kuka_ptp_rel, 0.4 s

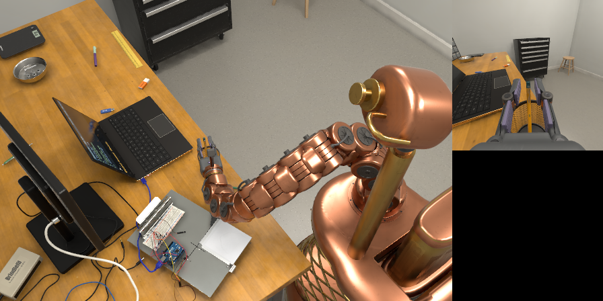R joints -42 19 -29 23 -56 24 -26, 546 345 141, 94 -34 -1, -34 -94 -1, 26. Torso joints 580. Camera -317 737 1356, 52 -29 -80, -55 -83 -6

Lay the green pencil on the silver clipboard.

PTP_REL {A1 -1.71, A2 -0.49, A3 0.23, A4 0.34, A5 1.08, A6 -0.17, A7 -0.65}
GRIP(29.8)
